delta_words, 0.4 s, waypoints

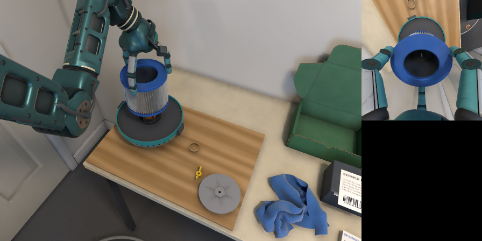R -110 481 569, 0 100 0, -97 0 -25, 128, tips 0 -72 154, 62 36 154, -63 37 154. Base. Camera 747, -1 78 63, 100 1 0

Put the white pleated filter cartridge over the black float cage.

R down 60 away 1 tipaway 0 close 15t500524501i468482500m534477501 B500500500
